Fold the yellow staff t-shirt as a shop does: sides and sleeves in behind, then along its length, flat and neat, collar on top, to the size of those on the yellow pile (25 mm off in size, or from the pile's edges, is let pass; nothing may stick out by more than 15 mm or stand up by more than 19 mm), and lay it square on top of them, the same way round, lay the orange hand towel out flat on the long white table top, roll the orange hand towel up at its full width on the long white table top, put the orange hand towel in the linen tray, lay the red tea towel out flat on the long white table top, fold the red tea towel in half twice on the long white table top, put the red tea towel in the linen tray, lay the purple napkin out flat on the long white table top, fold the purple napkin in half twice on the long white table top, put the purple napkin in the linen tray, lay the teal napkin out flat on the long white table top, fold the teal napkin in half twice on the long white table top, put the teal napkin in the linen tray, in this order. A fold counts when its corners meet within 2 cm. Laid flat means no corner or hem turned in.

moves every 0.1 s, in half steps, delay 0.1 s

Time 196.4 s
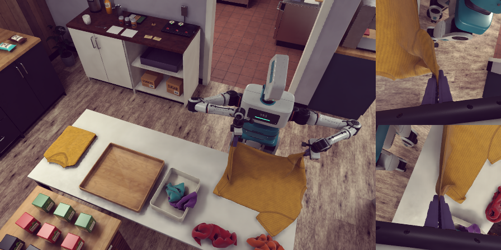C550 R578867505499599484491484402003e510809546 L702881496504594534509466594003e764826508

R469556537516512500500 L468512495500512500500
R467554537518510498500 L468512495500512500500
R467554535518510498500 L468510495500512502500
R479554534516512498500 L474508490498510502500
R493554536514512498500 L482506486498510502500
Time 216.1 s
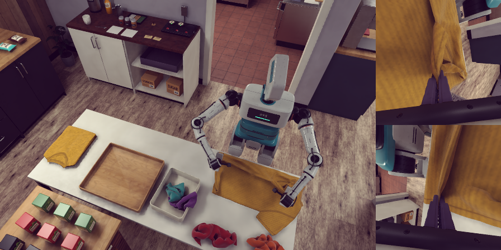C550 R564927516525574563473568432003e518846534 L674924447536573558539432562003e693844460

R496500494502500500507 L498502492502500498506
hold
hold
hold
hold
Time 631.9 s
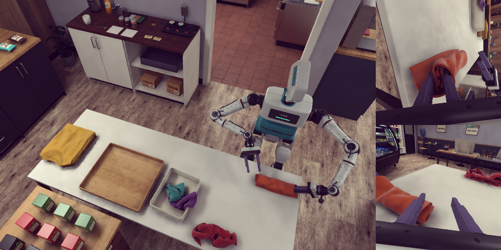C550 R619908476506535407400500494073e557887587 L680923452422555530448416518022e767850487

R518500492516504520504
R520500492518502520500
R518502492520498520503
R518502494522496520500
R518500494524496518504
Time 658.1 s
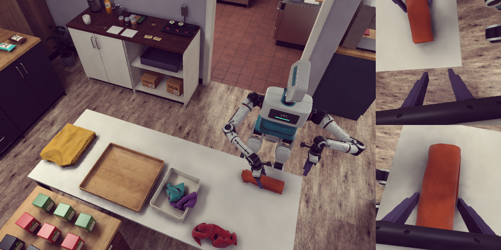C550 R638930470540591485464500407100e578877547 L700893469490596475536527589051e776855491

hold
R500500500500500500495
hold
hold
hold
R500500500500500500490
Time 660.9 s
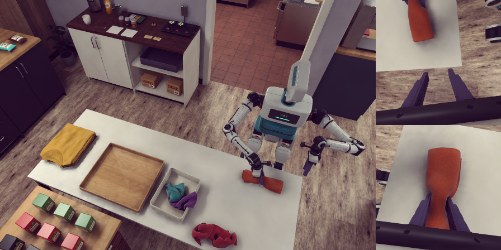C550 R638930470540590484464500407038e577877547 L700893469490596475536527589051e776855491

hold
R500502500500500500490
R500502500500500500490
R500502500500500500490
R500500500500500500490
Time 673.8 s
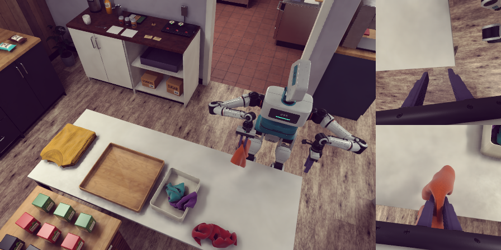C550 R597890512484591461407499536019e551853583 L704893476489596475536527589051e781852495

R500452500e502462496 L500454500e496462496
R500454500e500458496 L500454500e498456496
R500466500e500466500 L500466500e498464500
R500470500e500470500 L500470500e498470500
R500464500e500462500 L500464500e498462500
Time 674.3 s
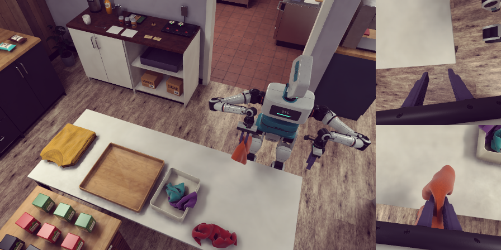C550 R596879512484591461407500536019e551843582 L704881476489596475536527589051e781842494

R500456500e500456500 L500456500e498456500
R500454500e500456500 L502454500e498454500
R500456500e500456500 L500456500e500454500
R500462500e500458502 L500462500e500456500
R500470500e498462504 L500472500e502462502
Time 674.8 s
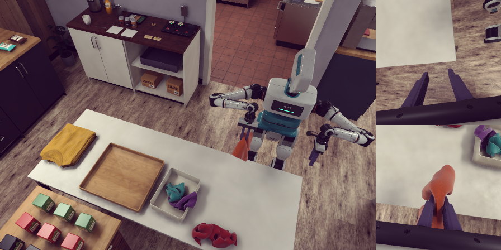C550 R596867512484591461407500536019e551831582 L704870476489596475536527589051e781830494

R500484500 L500486500e500478502
Re500494502 Le500494498
hold
hold
hold
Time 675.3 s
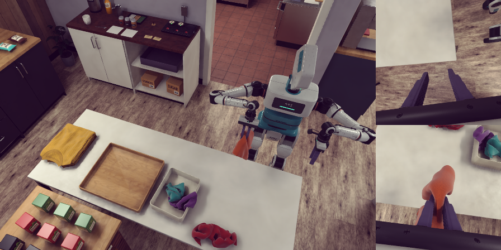C550 R596865512484591461407500536019e551828583 L704867476489596475536527589051e781827495

hold
hold
hold
hold
B501500499
B501500495
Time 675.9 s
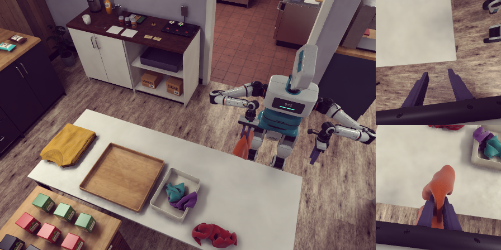C550 R596864512484591461407500536019e551828583 L704867476489596475536527589051e781827494

B501500489
B501500482
B502500474
R498500502 B503500467
R498500502500502500500 B504500460
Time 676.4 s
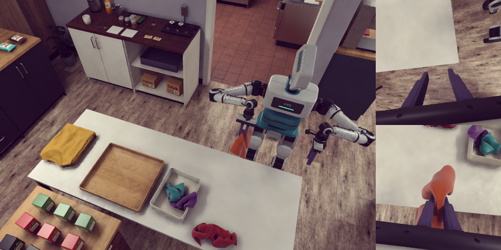C550 R591864517482591462409499542019e550828593 L696867474488596476542527587051e773827486

B504500454
B504500449
L498498502 B504500444
B505499438
R498500502 L498500500 B506499433
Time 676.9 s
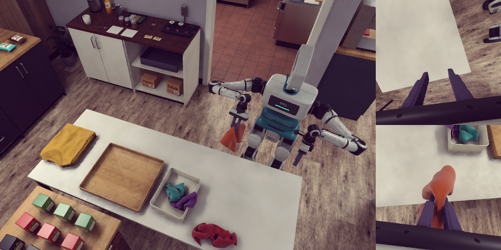C550 R577864535475591466419499559019e552828619 L672867472483596479558527577051e748827469

B506500429
B506500426
B506499423
R500500500500504500500 B507499421
B507500419
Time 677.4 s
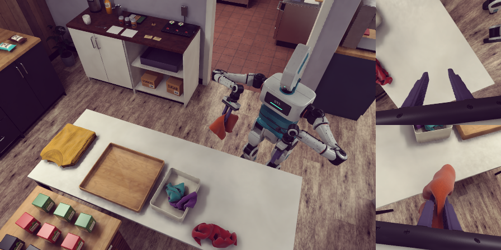C550 R564864566466591475439500579019e563828653 L637867478478596484577527558051e708827453

B507500418
L500500500500500500500 B507499417
B507499417
B506500418
B506500420
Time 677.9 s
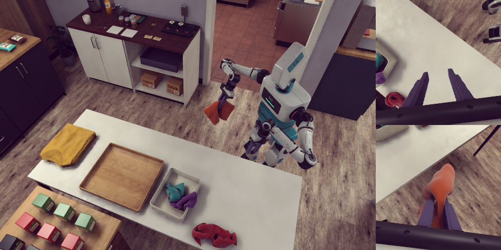C550 R559865602460591487468500595019e587828685 L601867497475596492591527531051e661827451

R502498500 B507499422
L500498500 B507499424
B506500427
B505500431
B505500436
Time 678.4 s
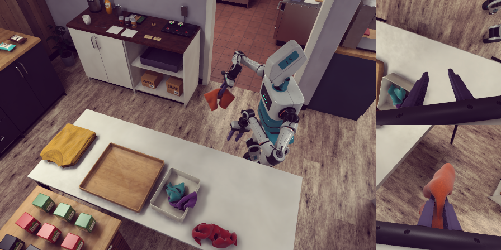C550 R566864636458591499497500600019e615828707 L576867522473596500596527503051e620827461

B505500440
L500500500 B505500445
L502500498 B504499451
B504499458
R500500500 B503500464
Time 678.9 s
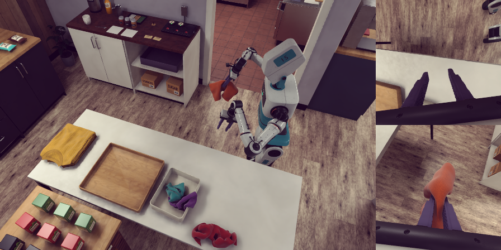C550 R577864658458591508518500598019e639828717 L562867545474596505595527483051e594827475

R498500498 B502500470
B502500477
B501500484
R498500500500500500500 L500500498 B501500491
B502500497
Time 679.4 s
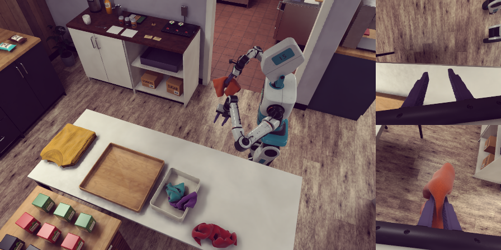C550 R583864667459591512527500596019e648828719 L558867556474596508593527474051e585827481

B507500500
R500500500 B515500501
B524500501
B532500500
B539500500
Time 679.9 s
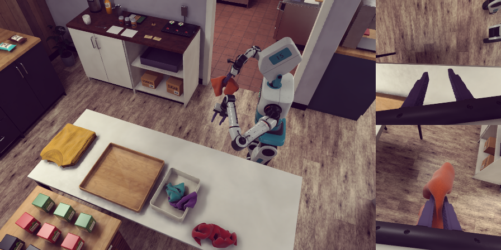C550 R575864669459591511526500597019e638828722 L551867557474596508593527474051e576827483

B546500500
B552500500
B557500500
B561500500
B565500500
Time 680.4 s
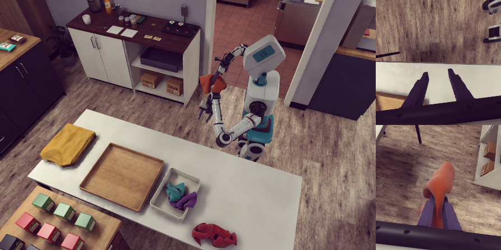C550 R548864676459591511526500597019e610828729 L524867565474596508593527474051e547827491

B567500500
B569500500
B569500500
B569500500
B567500500
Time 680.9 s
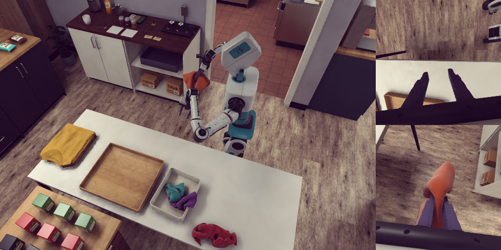C550 R512864686459591511526500597019e573828739 L487867575474596508593527474051e511827501

B564500500
B561500500
B556500500
B551500501
B544500501
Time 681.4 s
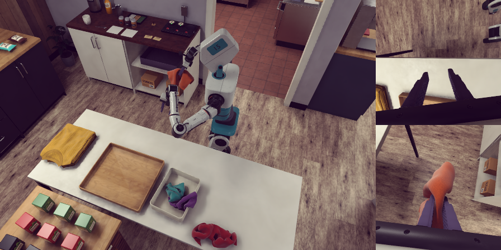C550 R479865695459591511526500597019e542828748 L454867583474596508593527474051e479827509

R502498500 B538500500
B530500500
B522500500
B514500500
hold
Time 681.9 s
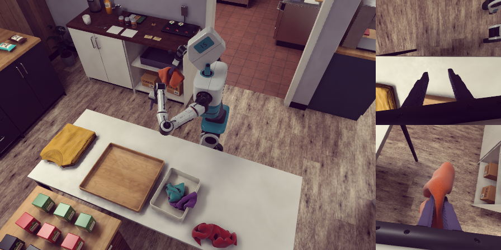C550 R462865699459591511526500597019e527828752 L438867588474596508593527474051e465827513

B501500503
B500500509
B501500517
B502500524
B503500530
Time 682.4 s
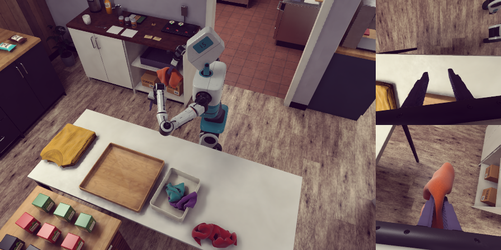C550 R458864696459591510523500597019e520828751 L438867584474596507594527478051e469827509

L500500498 B503500537
R498500498 B503500544
B503500550
R500498498500498500500 B503501555
B504501560
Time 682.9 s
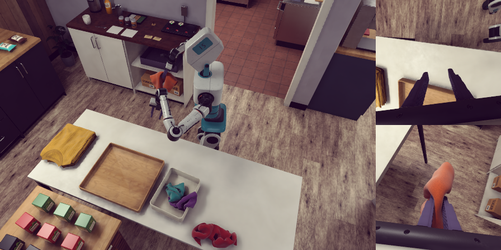C550 R445864680458591504508500600019e495828743 L444867566473596503596527493051e488827497

R500500498500496502500 L502500498500498500500 B504500565
R500500498 B504500569
B504500573
B505500576
B505500579
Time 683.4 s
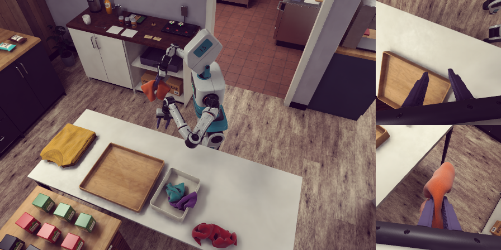C550 R431864650458590492480500598019e462828724 L459867540473596495594527519051e520827484

B505501580
B505501582
B505500583
B504500583
R500500500 B504501582
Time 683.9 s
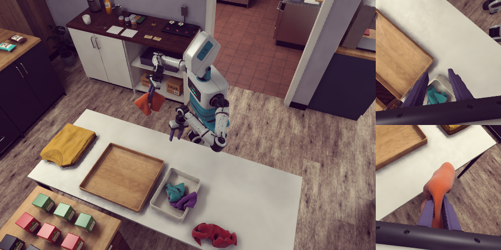C550 R424864611463590479451500587019e431828691 L485867515476596487584527547051e561827482

L502500500 B505501581
B505500579
B505500576
B504500574
L500500500 B504500570
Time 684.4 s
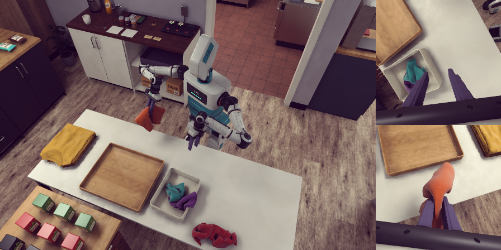C550 R429864573471590469427500568019e412828652 L517867500481596481566527570051e599827491

B504500566
B504500562
B503500557
R500498502 B503500551
B503501545
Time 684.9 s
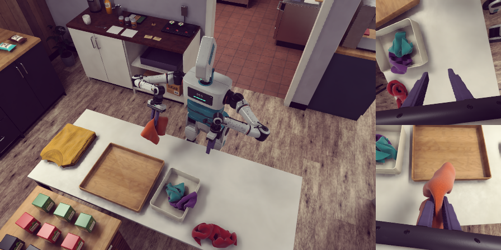C550 R441864546479590463413500549019e406828620 L544867496486596477547527584051e625827505

L498500500 B503501539
R500500500 B502500532
B501499525
R498500502500498500500 B501500518
B501500512
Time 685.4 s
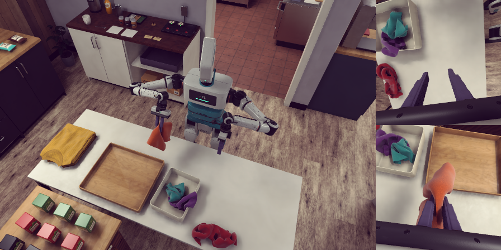C550 R450864533484590460407499537019e406828603 L558867496489596475536527589051e636827514

R500500500 L498500500
L498500500
hold
hold
hold
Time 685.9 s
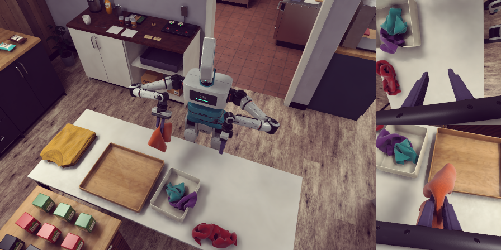C550 R451864532484590460407500536019e406828602 L559867496490596475535527590051e636827515

L500500500500502500500
hold
hold
hold
hold
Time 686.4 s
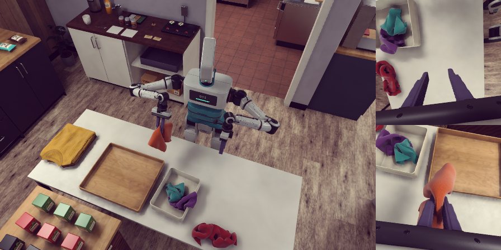C550 R451864532484590460407499536019e406828602 L559867496490596475535527590051e636827515

hold
hold
hold
hold
hold
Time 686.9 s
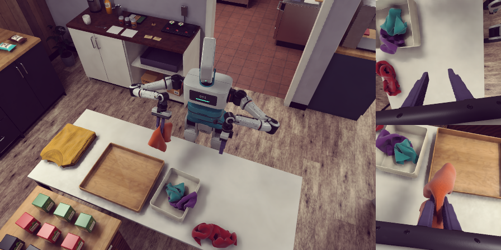C550 R451864532484590460407499536019e406828602 L559867496490596475535527590051e636827515

hold
hold
hold
hold
R474504480
R447508459
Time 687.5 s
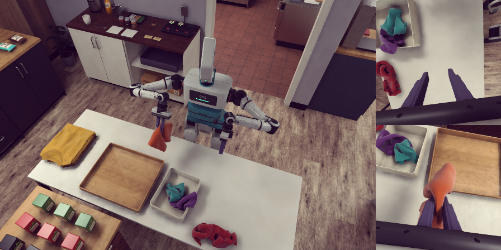C550 R449865530484590460407499536019e405828603 L560867496490596475535527590051e636827515

R437512451498498500500
R437512449
R439510451498500502500
R439508451498500502500
R439510451
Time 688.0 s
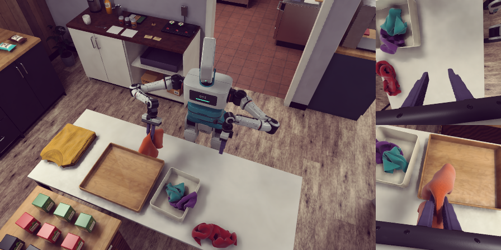C550 R432868516484590460407499536019e405831604 L559867496490596475535527590051e636827515

R439510451496500502500
R441510451
R441508451
R441510451e506498482
R441512451e506498482
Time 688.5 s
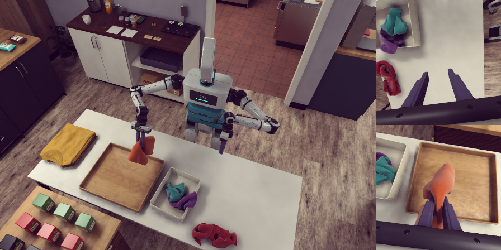C550 R415871503484590459407499537019e407832600 L559867496490596475535527590051e636827515

R439510451496498502500
R441510451
R451516453
R461526453498500500500
R465532455
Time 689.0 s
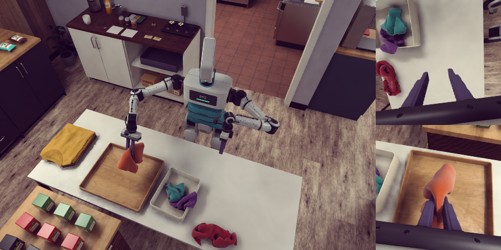C550 R400876490483589458407500537019e410833591 L559867496490596475535527590051e636827515

R467534455
R467532455
R471534456
R497538466
R524544478
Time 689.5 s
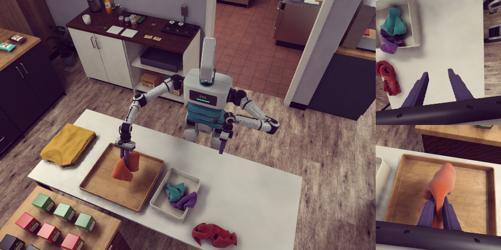C550 R393886479483589458407500537019e416836581 L559867496490596475535527590051e636827515

R534546483
R534546485
R534548485e510516492
R534548485e510514492
R532548487
